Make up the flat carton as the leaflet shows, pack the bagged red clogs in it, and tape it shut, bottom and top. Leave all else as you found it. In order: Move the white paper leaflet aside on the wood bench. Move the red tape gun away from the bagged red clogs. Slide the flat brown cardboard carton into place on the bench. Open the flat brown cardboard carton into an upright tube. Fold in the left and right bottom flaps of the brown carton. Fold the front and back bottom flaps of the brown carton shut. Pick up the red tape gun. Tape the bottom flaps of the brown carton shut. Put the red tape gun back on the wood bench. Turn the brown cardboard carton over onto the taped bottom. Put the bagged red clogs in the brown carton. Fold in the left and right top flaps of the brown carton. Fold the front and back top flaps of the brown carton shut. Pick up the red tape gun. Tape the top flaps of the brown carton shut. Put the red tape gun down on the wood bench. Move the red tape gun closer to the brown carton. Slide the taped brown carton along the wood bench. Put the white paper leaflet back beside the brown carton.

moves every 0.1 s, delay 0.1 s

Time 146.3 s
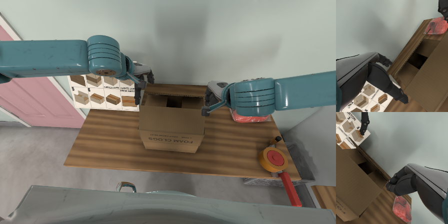C554 R540596329499599512496488599000t516547622i522552626m507548624e609534287 L477592343501600501466501406096t516512623i521396625m504394625e398540302 E504554

R546484494495506500500 L468479500500492501500
R547484493494506499500e528489460 L469479499499491501500
R549484494494505499500e525491458 L470479499499491500500
R545486495495505500500e520495461 L472481500500492500500
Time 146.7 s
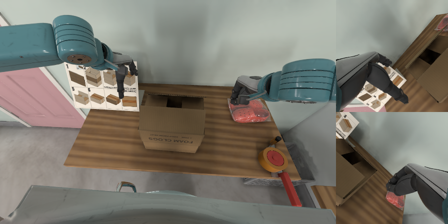C554 R560589325500600504504496600000t516547622i522552626m507548624e623530270 L464583343500600500478501403096t516512623i521394624m504394625e389536295 E504554

R527492497e512500476 L483490500
R509497499 L494496501
R501501501499500499500
L500501501
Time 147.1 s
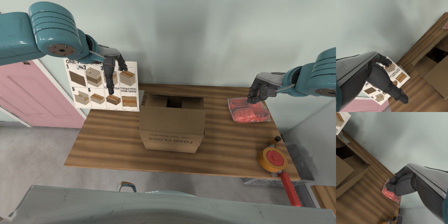C554 R569587324500600500508500600000t516547622i522552626m507548624e629529259 L458579343500600501483501401096t516512623i521394624m504394625e385534291 E504554

hold
B501499498
B505493489
B511482473
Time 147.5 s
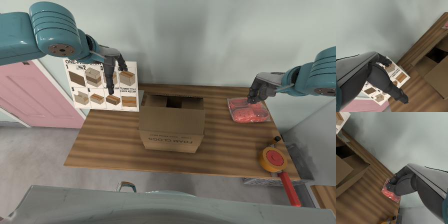C554 R570586324500600500508500600000t516547622i522552626m507548624e629529260 L458579343500600501483501401096t516512623i521394624m504394625e385534290 E504554

B517471457
B522462444
B524458438
B524458437
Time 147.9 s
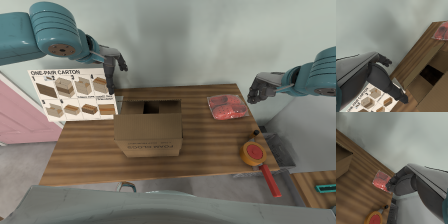C554 R569587324500600500508500600000t516547622i522552626m507548624e626529261 L458579343500600500483500401096t516512623i521394624m504394625e381534286 E504554

B522462443
B518469454
B512480469
B505491486
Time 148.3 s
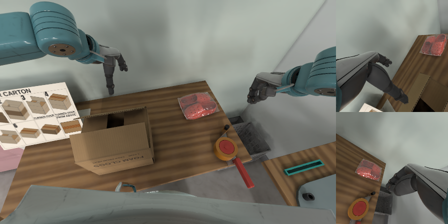C554 R569587324500600500508500600000t516547622i522552626m507548624e626529260 L457579343500600500483500401096t516512623i521394624m504394625e382534288 E504554

hold
hold
hold
hold
